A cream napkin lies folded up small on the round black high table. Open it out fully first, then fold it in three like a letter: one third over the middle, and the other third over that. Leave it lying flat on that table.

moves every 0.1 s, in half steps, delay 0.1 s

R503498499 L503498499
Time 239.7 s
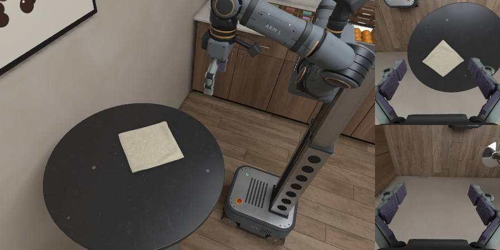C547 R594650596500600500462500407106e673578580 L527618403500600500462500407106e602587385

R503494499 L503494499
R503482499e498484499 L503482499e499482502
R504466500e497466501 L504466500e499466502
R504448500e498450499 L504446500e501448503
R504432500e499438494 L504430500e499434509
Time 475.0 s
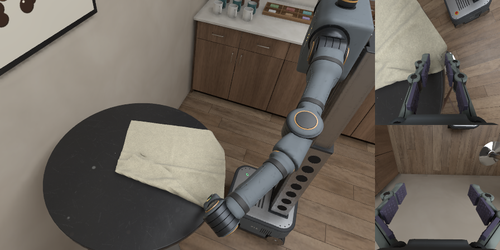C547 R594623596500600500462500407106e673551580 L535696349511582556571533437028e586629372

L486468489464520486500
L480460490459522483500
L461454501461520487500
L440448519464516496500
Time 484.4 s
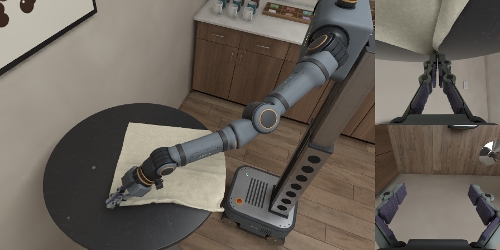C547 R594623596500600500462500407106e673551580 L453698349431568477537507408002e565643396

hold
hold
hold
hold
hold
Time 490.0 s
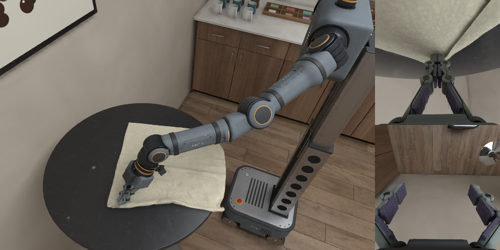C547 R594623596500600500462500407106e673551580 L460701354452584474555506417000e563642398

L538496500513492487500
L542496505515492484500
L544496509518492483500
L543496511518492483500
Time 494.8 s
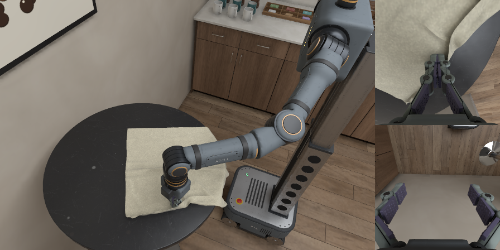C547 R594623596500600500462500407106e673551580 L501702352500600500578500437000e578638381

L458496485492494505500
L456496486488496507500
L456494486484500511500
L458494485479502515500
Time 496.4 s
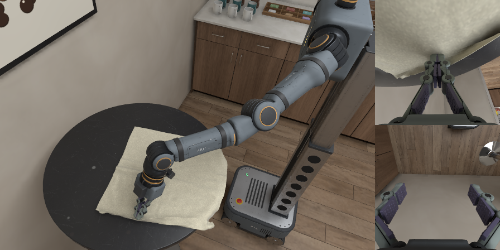C547 R594623596500600500462500407106e673551580 L473701343469589468571500430000e564640395

L459496490478516524500
L460496491480514523500
L471496493485510516500
L485496498491506511500
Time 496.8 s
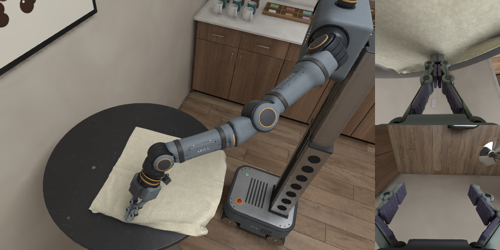C547 R594623596500600500462500407106e673551580 L467701341458582462566500425000e565642395

L496496500
hold
hold
hold
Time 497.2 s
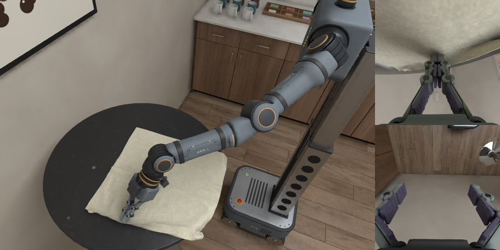C547 R594623596500600500462500407106e673551580 L465701341453579460564500423000e565642396

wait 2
L517496496505504496500
L529496492508510491500
L540496490510514488500
L545496489511516486500
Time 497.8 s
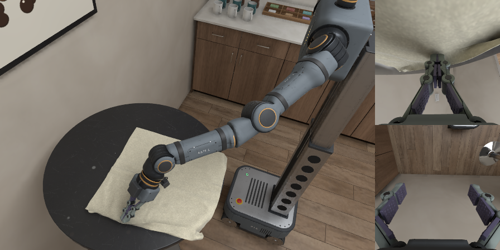C547 R594623596500600500462500407106e673551580 L466701340454581463563500422000e567642393

L545494489512516484500
L545496489511516483500
L545496489511514483500
L544498490510512485500
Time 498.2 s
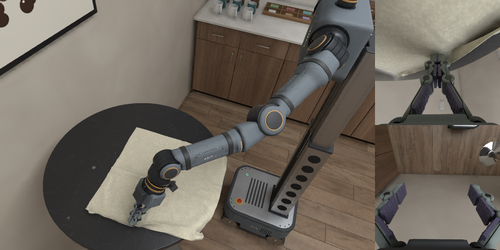C547 R594623596500600500462500407106e673551580 L472701338457586470557500418000e569641390

L545496489508510484500
L545496489507508485500
L548496488507508485500
L547496490507508485500
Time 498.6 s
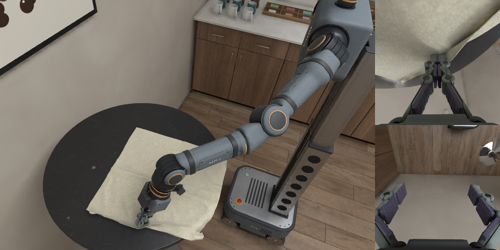C547 R594623596500600500462500407106e673551580 L478701336464590477551499414000e571639387

L546496491505506484500
L546496491505506484500
L546498491504506483500
L545498493504506483500
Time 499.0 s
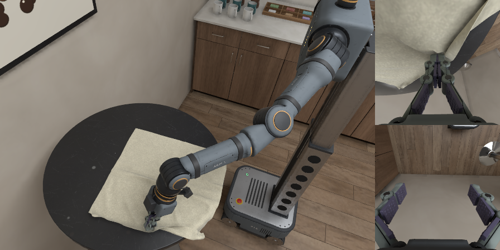C547 R594623596500600500462500407106e673551580 L484701334469593481549498413000e572638385

L545496493502504482500
L546496491502504482500
L546498491502504482500
L545498493504504483500
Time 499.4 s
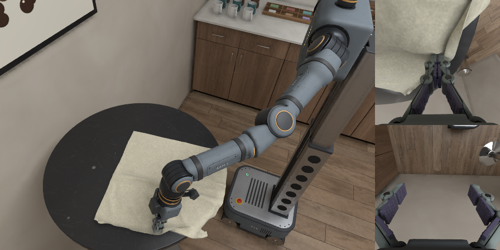C547 R594623596500600500462500407106e673551580 L491701333478596483546495411000e573636384

L535498497503504488500
hold
hold
hold
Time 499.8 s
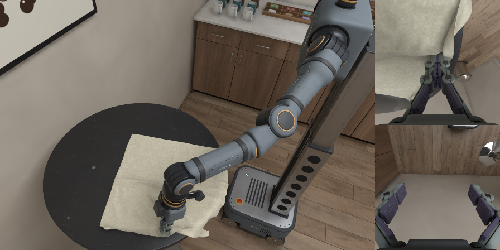C547 R594623596500600500462500407106e673551580 L495702332484597485544493410000e573636383

hold
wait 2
L494472501
L488448507500502500510
L485434535502508497509
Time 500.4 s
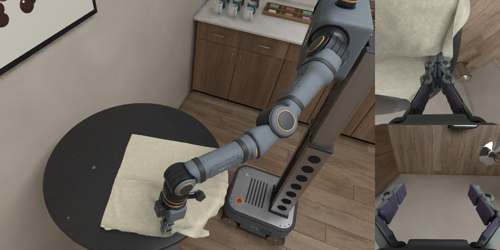C547 R594623596500600500462500407106e673551580 L495701332484598485543493410000e573636383

L487434572507516493516
L493448607510524488500
L500460630514530485517
L505470641514534485500
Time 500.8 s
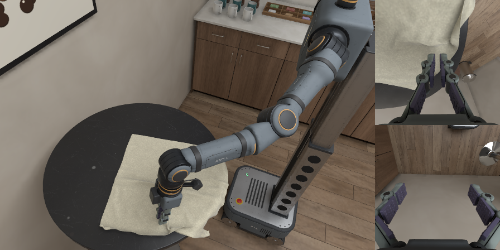C547 R594623596500600500462500407106e673551580 L492692339486598488538494408010e574634382

L506476646512534484513
L506484646512534484500
L509494646511532486511
L509506641508532488500
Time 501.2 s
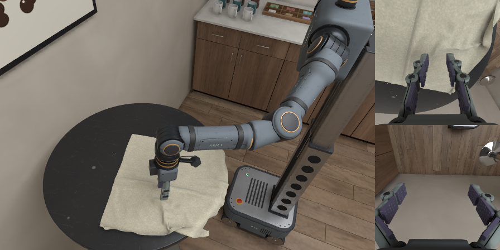C547 R594623596500600500462500407106e673551580 L492688362493600496519497402034e576637382

L510518640506530490511
L511526638504530493500
L512534636503528495510
L514536635503528495500
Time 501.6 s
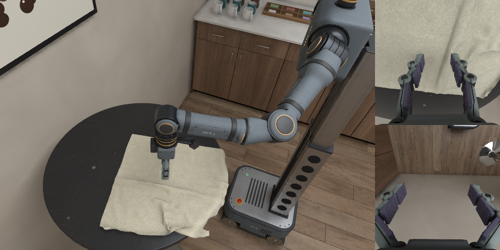C547 R594623596500600500462500407106e673551580 L493691383498600499503499400050e576644386

L511538631502528497506
L510540614502524497500
L508542591501518498500
L508542558501512498500
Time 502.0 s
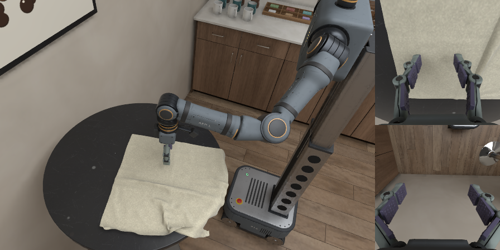C547 R594623596500600500462500407106e673551580 L494697401499600500490500401060e575653393

L507540530
L504528512
L503516502
hold
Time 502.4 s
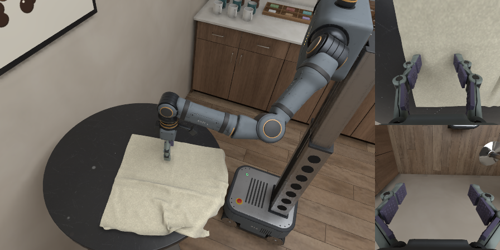C547 R594623596500600500462500407106e673551580 L495703407500600500486500401060e575656396

hold
hold
L485504509500494500500
L467504519500488500500
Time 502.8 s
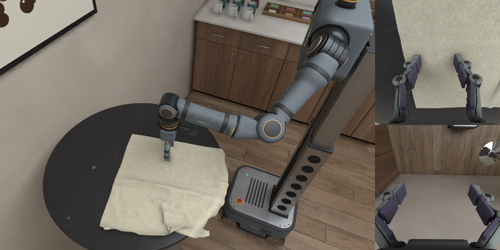C547 R594623596500600500462500407106e673551580 L495703407500600500486500401060e575656396

L451502528500484500500
L443502533500482500500
L440502535500482500500
L440502535500482500500
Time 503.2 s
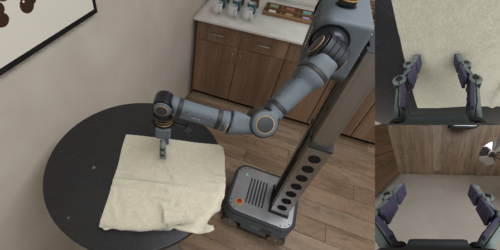C547 R594623596500600500462500407106e673551580 L488703410500600500494500400060e567656407

L440502535500482500500
L442502534499482502500
L442502534500482504500
L442502534499482509500
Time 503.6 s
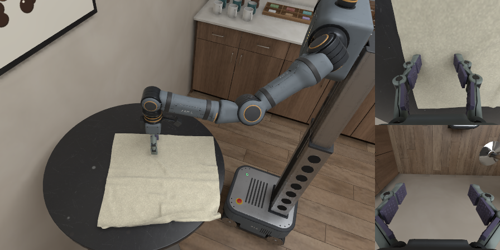C547 R594623596500600500462500407106e673551580 L480703415501600500502500400060e561652415

L442502534499482513500
L442500534498482515500
L442500534497482519500
L442500534498482522500
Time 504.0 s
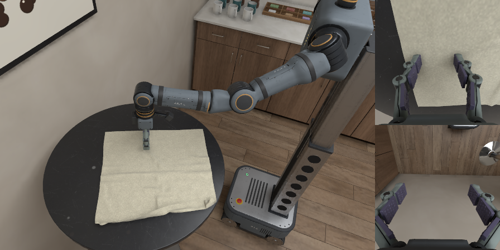C547 R594623596500600500462500407106e673551580 L470703421495600499512500401060e554645424

L443500533495482526500
L446500532495482526500
L461500525496486521500
hold
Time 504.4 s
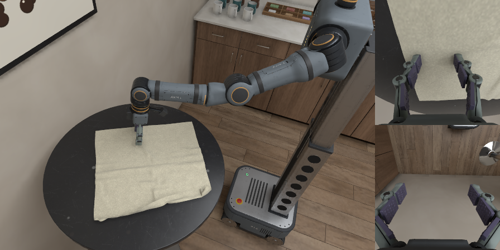C547 R594623596500600500462500407106e673551580 L462702425486599497520500402060e552643428

hold
hold
hold
hold
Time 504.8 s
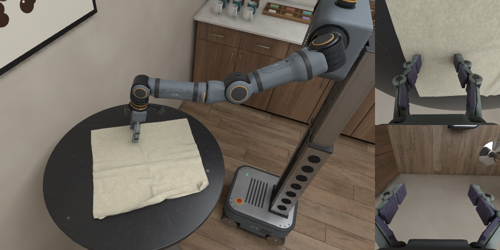C547 R594623596500600500462500407106e673551580 L459702427480598495524500403060e552643429

hold
L506476494
L515450488501498498496
L540436464503494492500
L568438439505490484495
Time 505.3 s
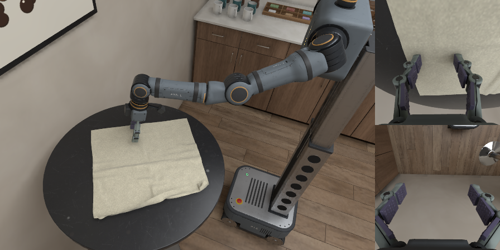C547 R594623596500600500462500407106e673551580 L459700427480598495524500403060e553644428

L592448416507488478500
L604456405507486474500
L610462399507486474500
L611466400508486472494
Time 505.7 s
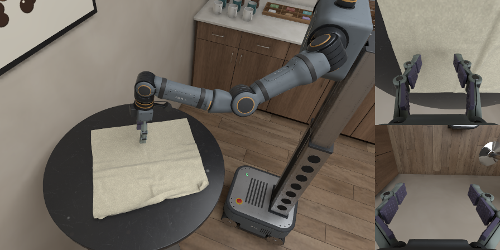C547 R594623596500600500462500407106e673551580 L470692417488599497529500404056e557649418

L610470402510486473500
L608474405511484472500
L607482407511484472500
L605490410511484472496
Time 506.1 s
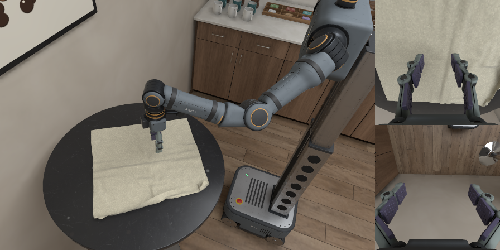C547 R594623596500600500462500407106e673551580 L487687401503600501537500407051e567648398

L603500414513484473500
L601506417513482473500
L602510418513482473500
L601512420513482473495
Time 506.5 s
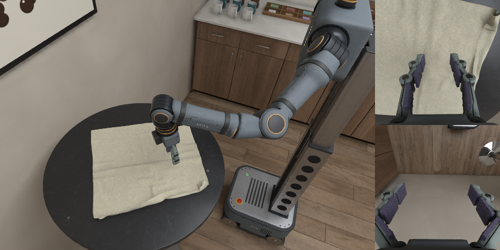C547 R594623596500600500462500407106e673551580 L500688389514599507544500410047e573644388

L601514420514482474500
L595514423515484476500
L573508442512488481500
hold
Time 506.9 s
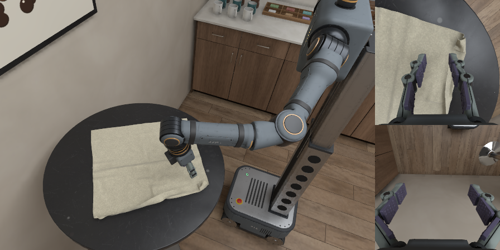C547 R594623596500600500462500407106e673551580 L514691377526595516552500414042e581636378

hold
hold
hold
hold
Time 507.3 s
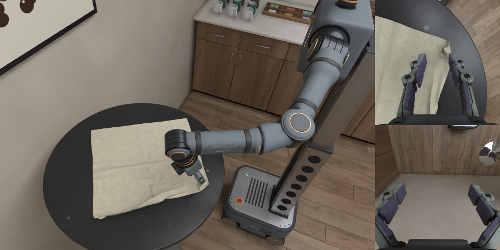C547 R594623596500600500462500407106e673551580 L519691373530593520554500416042e582634376

hold
hold
L506496499
L506496499
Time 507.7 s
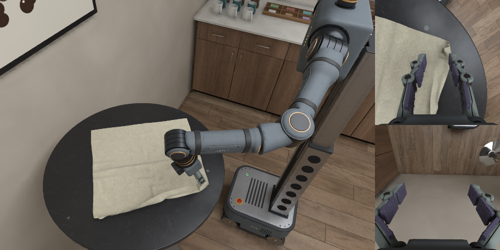C547 R594623596500600500462500407106e673551580 L519691373530593520554500416042e582634376

hold
hold
hold
hold
L517508499500500500497
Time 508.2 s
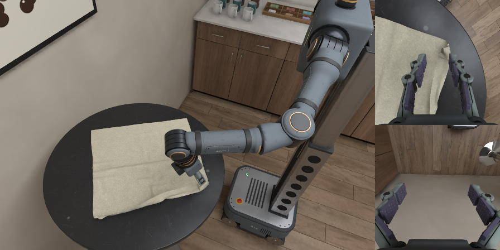C547 R594623596500600500462500407106e673551580 L520691373530593520554500416042e583633375

L530520498501500498500
L537530498501500498496
L536532499
L529532502
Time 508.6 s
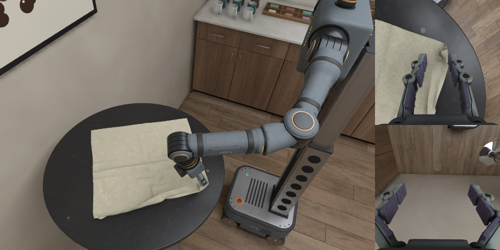C547 R594623596500600500462500407106e673551580 L522694372531593520554500416037e585631373

L521530504
L514522504
hold
hold
